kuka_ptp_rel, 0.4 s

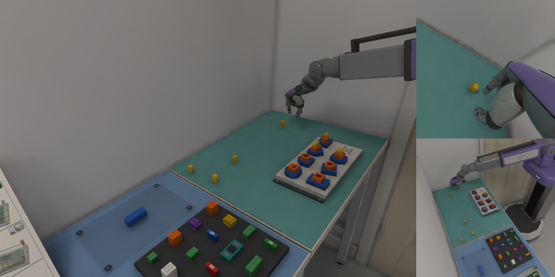R joints 20 74 171 -4 -37 1, 743 -254 827, -2 -6 -100, 94 -35 0, 11, tips 15 26 122, 15 69 123, 6 35 86, -8 31 77, -18 32 70. Torso joints 706. Base. Camera 280 704 1272, 63 -62 -47, -72 -69 -6

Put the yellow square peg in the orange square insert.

PTP_REL {A1 1.10, A2 -1.27, A3 51.5, A4 7.54, A5 0.54, A6 -7.12}
